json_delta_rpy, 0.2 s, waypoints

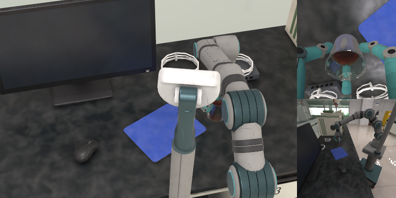R 548 354 942, 0 0 -100, 0 100 0, 63, tips 0 -43 178, 36 21 179, -33 19 178. Camera -666 -102 2312, 58 37 -73, 53 -85 0

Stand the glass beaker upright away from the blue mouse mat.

{"arm": {"position": {"x": 31.7, "y": -31.5, "z": 0.0}, "rotation": {"roll": -0.3, "pitch": -0.3, "yaw": 0.0}, "grip": 0.26, "thumb": {"thumb_x": 0.0, "thumb_y": 24.0, "thumb_z": -9.4}, "index": {"index_x": -30.3, "index_y": -18.4, "index_z": -16.3}, "middle": {"middle_x": 28.7, "middle_y": -16.1, "middle_z": -15.8}}}
